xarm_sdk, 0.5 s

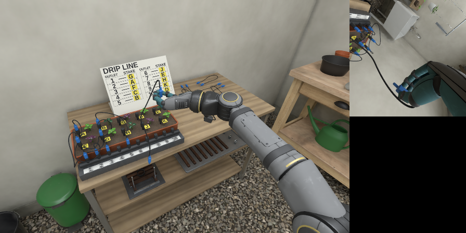R 630 93 1228, 99 14 -7, -14 99 0, 4, tips 12 31 104, 18 48 104, 3 48 104. Base. Camera 151 258 1544, 71 -32 -63, -40 -91 0
arm.set_servo_cartesian([630.2, 92.7, 1227.7, -179.9, 85.8, -171.9])
arm.set_gripper_position(42)
arm.move_thumb(12.4, 31.3, 103.8)
arm.move_index(17.8, 47.7, 104.4)
arm.move_middle(3.0, 48.0, 104.4)
base.move(0.0, 0.0, 0.0)

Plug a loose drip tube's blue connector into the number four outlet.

arm.set_servo_cartesian([630.1, 93.0, 1227.8, -180.4, 85.8, -172.4])
arm.set_gripper_position(0)
arm.move_thumb(12.9, 43.7, 98.5)
arm.move_index(16.9, 41.9, 102.0)
arm.move_middle(3.5, 42.6, 101.7)
base.move(-0.7, 125.1, 0.0)
